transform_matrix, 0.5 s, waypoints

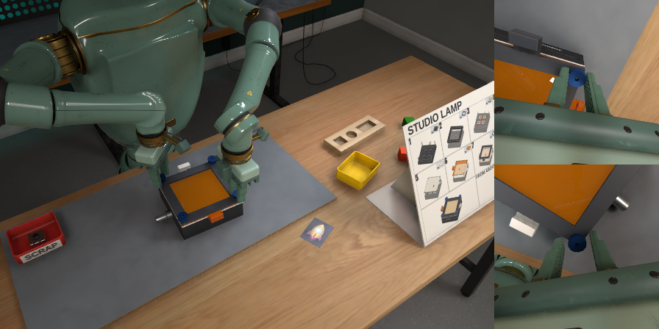R 396 -159 87, -1 0 -100, 58 -81 0, 37. L 562 -48 86, 0 -2 -100, 99 -11 0, 23. Base. Camera 1107 -466 828, -56 46 -69, 64 77 -1
right matrix: 0.815 0.580 -0.006 0.396 0.580 -0.815 -0.002 -0.159 -0.006 -0.002 -1.000 0.087; gripper: 0.037
left matrix: 0.111 0.994 -0.004 0.562 0.994 -0.111 -0.017 -0.048 -0.017 -0.002 -1.000 0.086; gripper: 0.023
base: 0.000 0.000 0.000

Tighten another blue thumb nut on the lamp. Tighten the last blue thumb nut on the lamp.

right matrix: 0.937 -0.349 -0.003 0.396 -0.349 -0.937 -0.003 -0.159 -0.002 0.004 -1.000 0.086; gripper: 0.000
left matrix: 0.886 0.463 -0.012 0.562 0.463 -0.886 -0.016 -0.047 -0.018 0.009 -1.000 0.085; gripper: 0.000
